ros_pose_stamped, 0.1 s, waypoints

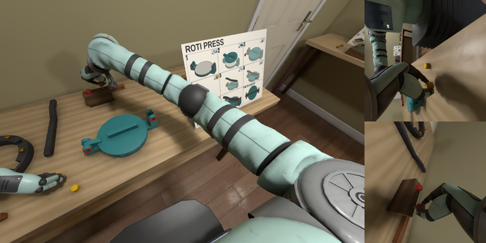R 688 76 91, 48 -15 -87, 29 96 0, 4, tips 13 28 104, 13 53 105, 5 37 55. L 381 229 25, 42 -27 -87, 53 85 0, 4, tips 13 -27 104, 13 -51 104, 5 -37 55. Base. Camera 158 -31 439, 54 -29 -79, -39 -92 7
right_pose: {position: {x: 0.6884, y: 0.0765, z: 0.0915}, orientation: {x: 0.144, y: 0.955, z: -0.039, w: 0.255}}
right_gripper: {position: 0.0040}
right_thumb: {thumb_x: 0.0131, thumb_y: 0.0279, thumb_z: 0.1041}
right_index: {index_x: 0.0128, index_y: 0.0527, index_z: 0.1052}
right_middle: {middle_x: 0.0051, middle_y: 0.0365, middle_z: 0.0548}
left_pose: {position: {x: 0.3812, y: 0.2290, z: 0.0252}, orientation: {x: 0.265, y: 0.929, z: -0.072, w: 0.248}}
left_gripper: {position: 0.0040}
left_thumb: {thumb_x: 0.0125, thumb_y: -0.0274, thumb_z: 0.1035}
left_index: {index_x: 0.0131, index_y: -0.0513, index_z: 0.1045}
left_middle: {middle_x: 0.0053, middle_y: -0.0366, middle_z: 0.0551}
base: {forward: 0.0000, left: 0.0000, turn_left: 0.000}

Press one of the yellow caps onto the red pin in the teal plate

right_pose: {position: {x: 0.6817, y: 0.0780, z: 0.1372}, orientation: {x: 0.146, y: 0.955, z: -0.038, w: 0.255}}
right_gripper: {position: 0.0000}
right_thumb: {thumb_x: 0.0140, thumb_y: 0.0432, thumb_z: 0.0993}
right_index: {index_x: 0.0152, index_y: 0.0371, index_z: 0.0998}
right_middle: {middle_x: 0.0051, middle_y: 0.0370, middle_z: 0.0532}
left_pose: {position: {x: 0.3849, y: 0.2291, z: 0.0644}, orientation: {x: 0.264, y: 0.929, z: -0.075, w: 0.248}}
left_gripper: {position: 0.0000}
left_thumb: {thumb_x: 0.0141, thumb_y: -0.0395, thumb_z: 0.0991}
left_index: {index_x: 0.0152, index_y: -0.0392, index_z: 0.1001}
left_middle: {middle_x: 0.0052, middle_y: -0.0366, middle_z: 0.0539}
base: {forward: -0.0001, left: 0.0009, turn_left: 0.000}
